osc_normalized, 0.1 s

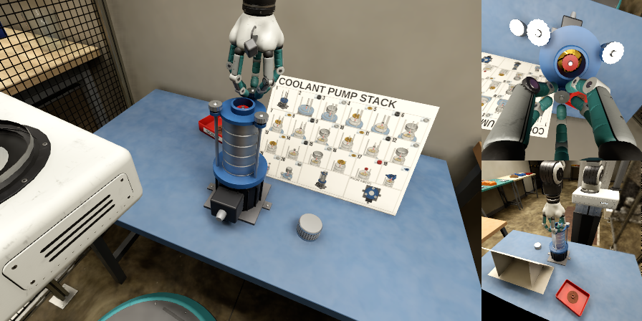R 517 -82 315, 0 0 -100, 56 83 0, 33, tips 0 -24 147, 23 -8 146, 15 20 147, -15 20 146, -23 -8 146. Base. Camera 34 -304 584, 66 33 -68, 48 -88 3

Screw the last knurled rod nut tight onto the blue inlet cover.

[0.000, 0.000, -0.003, 0.000, 0.001, 0.318, 0.58, 0.000, 0.000, 0.000, 0.000, 0.000, 0.000, 0.000, 0.000, 0.000, 0.000, 0.000, 0.000, 0.000, 0.000, 0.000, 0.000, 0.000, 0.000]
